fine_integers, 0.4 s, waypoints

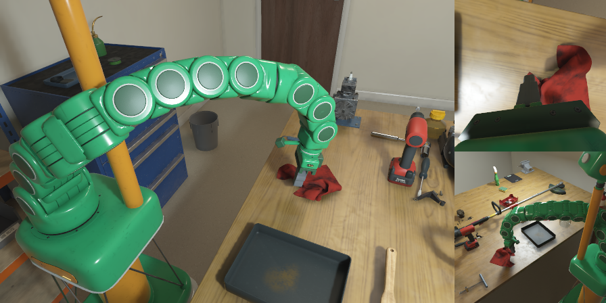R -353 550 811, 6 -17 -98, -93 -36 0, 0. Camera 376 672 1460, -73 -36 -58, -41 91 -6
-35258,55041,81128,24995,-17088,2270,0

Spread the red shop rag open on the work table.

-35178,55120,80153,24994,-17087,2271,1700
